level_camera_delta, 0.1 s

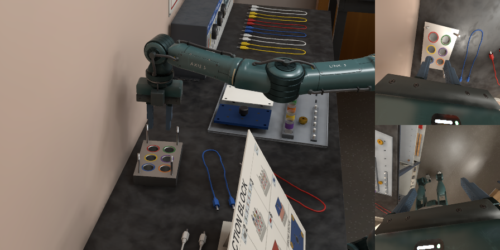R 781 562 1644, 0 100 0, 94 0 35, 110. L -59 753 1230, -1 100 -1, 99 1 -11, 34. Base. Camera 889, 1 52 85, 100 -2 0

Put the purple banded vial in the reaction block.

R500500500 L500522498500500500500 B500500500
